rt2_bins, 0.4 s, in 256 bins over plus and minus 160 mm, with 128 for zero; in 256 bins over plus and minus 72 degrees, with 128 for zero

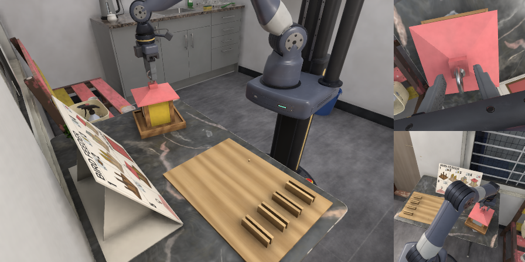R 478 -315 218, 0 0 -100, 23 97 0, 45. Base. Camera 925 451 545, -54 -62 -57, -74 68 -4

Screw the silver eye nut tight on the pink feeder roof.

0 128 128 127 128 128 206 150 128 128 128
